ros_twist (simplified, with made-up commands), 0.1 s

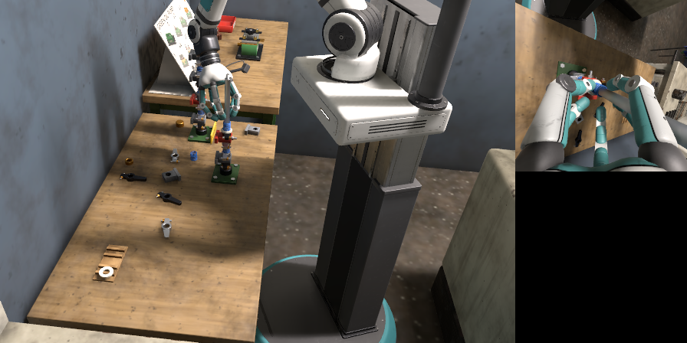R 321 -212 216, -15 56 -82, 86 48 18, 40, tips 0 -28 147, 27 -9 147, 16 23 147, -16 22 147, -27 -9 146. Base. Camera 618 1004 937, -26 -76 -60, -96 28 6

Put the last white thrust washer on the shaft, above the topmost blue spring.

twist: {linear: {x: 0.049, y: -0.098, z: 0.169}, angular: {x: 0.00, y: 0.00, z: 0.00}}
gripper: {position: 0.047}
thumb: {thumb_x: 0.000, thumb_y: -0.039, thumb_z: 0.000}
index: {index_x: 0.038, index_y: -0.011, index_z: 0.000}
middle: {middle_x: 0.029, middle_y: 0.036, middle_z: -0.001}
ring: {ring_x: -0.020, ring_y: 0.030, ring_z: 0.000}
little: {little_x: -0.030, little_y: -0.010, little_z: 0.000}
cmd_vel: {linear: {x: 0.000, y: 0.000}, angular: {z: 0.00}}
